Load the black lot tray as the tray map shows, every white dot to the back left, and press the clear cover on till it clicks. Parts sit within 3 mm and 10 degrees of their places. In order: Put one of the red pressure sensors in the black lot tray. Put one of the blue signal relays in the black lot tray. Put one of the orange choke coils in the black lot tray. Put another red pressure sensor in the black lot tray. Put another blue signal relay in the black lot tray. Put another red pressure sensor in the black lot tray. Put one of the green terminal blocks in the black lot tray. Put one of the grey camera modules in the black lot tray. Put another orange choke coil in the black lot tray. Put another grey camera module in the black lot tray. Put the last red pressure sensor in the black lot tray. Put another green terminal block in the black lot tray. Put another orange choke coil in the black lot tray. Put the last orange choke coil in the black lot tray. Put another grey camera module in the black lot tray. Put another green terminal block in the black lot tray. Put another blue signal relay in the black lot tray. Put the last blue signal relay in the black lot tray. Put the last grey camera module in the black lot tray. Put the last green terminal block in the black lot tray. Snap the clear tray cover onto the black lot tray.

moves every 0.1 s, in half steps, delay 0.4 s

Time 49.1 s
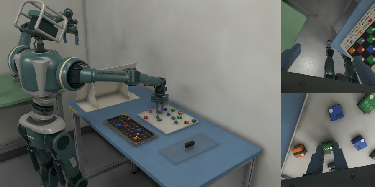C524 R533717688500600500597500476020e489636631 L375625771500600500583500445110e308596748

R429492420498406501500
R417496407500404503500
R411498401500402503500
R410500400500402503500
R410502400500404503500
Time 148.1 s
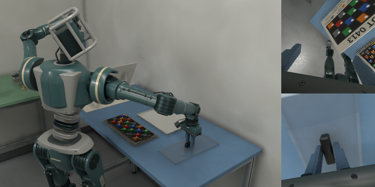C524 R568717585499600500443500582018e527631531 L394625721500600500592500462110e333596686

R500490500
R500476500
R499456502
R499444502
R494448506501506498500e487508483
R484462511501514498500
R465476522501528498500
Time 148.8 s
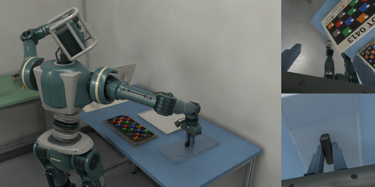C524 R568714585499600500443500582017e526631529 L394625720500600500592500462110e333596686

R447484533500538500500
R428490546500544500500
R412494555502546501500
R400496562502548501500e513502519
R394496566501548503500e522504530
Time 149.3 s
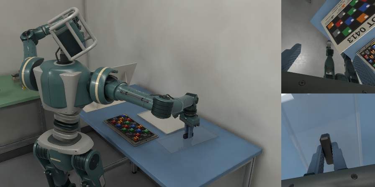C524 R562703589501600500457500590017e523631526 L394625720500600500592500462110e333596686

R391498567501548503500
R392500565501548503500
R390502565499548502500
R393504563499548502500
R392504565501548503500
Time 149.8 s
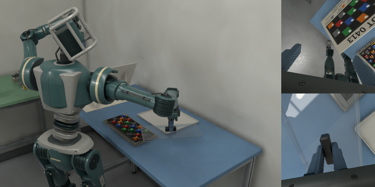C524 R538702604501600500499500600017e528631533 L394625720500600500592500462110e333597686

R394502566501548503500e535492623
R397502563499550502500e523490634
R407504558500548500500e512492630
R421506548500546500500
R439506539501544503500
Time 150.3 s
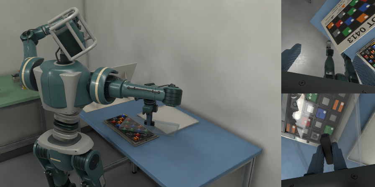C524 R509703622501600500542499591017e539629560 L394625720500600500592500462110e333596686

R460506527501534503500
R474510515500522500500
R489516507
R497524503
R500518500
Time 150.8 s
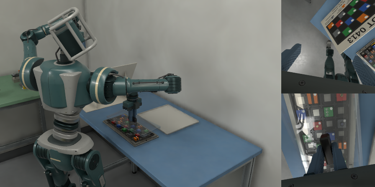C524 R487705636500600500576500565017e539629587 L394625721500600500592500462110e333596686

hold
hold
hold
R500502500502502501500
R499508502
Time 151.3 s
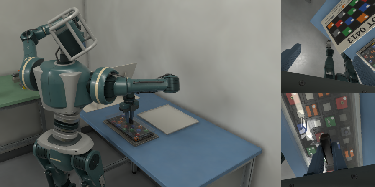C524 R485709637501600500580499560017e538631590 L394625721500600500592500462110e333596686

R498510499
R500510500
R500510500502500501500
R500510500
R500510500
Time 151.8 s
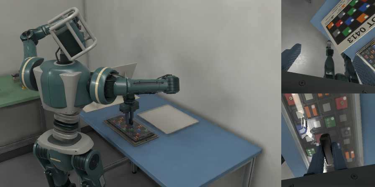C524 R485711637501600501580499559017e538632590 L394625720500600500592500462110e333596686

R500514500
R500518500
R500520500
R500520500
hold
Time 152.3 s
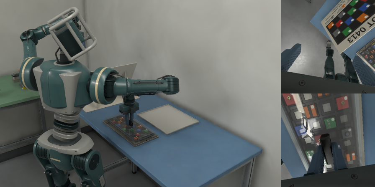C524 R485713637501600501580498560017e538633590 L394625720500600500592500462110e333596686

R501512498
R501504498
R500500500
R500496500
R500494500
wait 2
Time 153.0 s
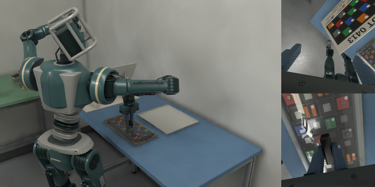C524 R485713637501600501580499560017e538633590 L394625721500600500592500462110e333597686

hold
hold
R500498500
R500502500500500500518
Re498494506
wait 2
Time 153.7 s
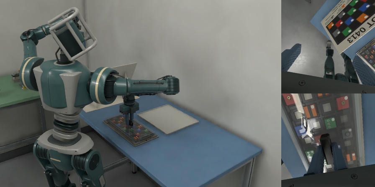C524 R485712637500600502580499560017e538633590 L394625721500600500592500462110e333596686

R501498498498500499508
R501476498497500501500
R500450500497500501518
R500422500
R500404500498500499528
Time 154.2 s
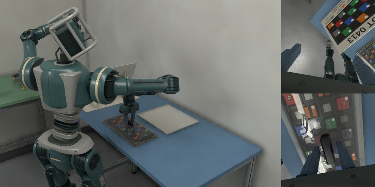C524 R485712637501600501580499560044e538632590 L394625720500600500592500462110e333596686

R500404500
R501414503500500500526
R500434500e499468491
R500456500
R500478500
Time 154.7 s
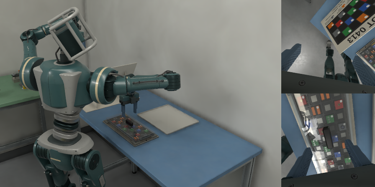C524 R485692637500600500580500559079e539624586 L394625720500600500592500462110e333596686

hold
hold
hold
hold
hold
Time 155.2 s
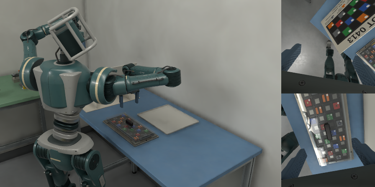C524 R485681637500600500580500560096e539619585 L394625721500600500592500462110e333596686

hold
hold
hold
hold
hold
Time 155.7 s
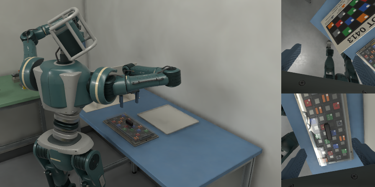C524 R485681637500600500580500560096e539619585 L394625721500600500592500462110e333596686

hold
hold
hold
hold
hold
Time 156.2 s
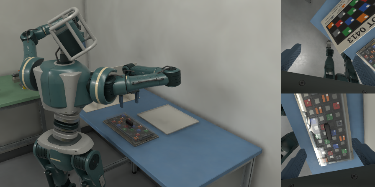C524 R485681637500600500580500560096e539619585 L394625720500600500592500462110e333596686

done
